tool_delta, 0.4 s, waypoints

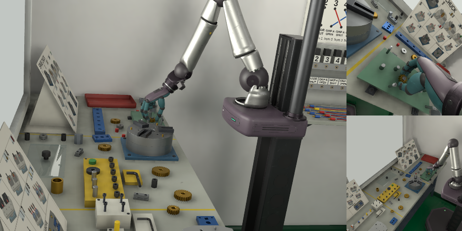R -21 590 1822, 0 100 0, -98 0 -21, 21, tips 15 28 124, 23 64 125, 6 65 125, -10 43 56, -22 41 51. Base. Camera 631, 3 30 95, 99 -11 0

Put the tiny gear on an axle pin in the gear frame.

R500500505500500500485t500507498i500498499m500495498r500499500l500500500
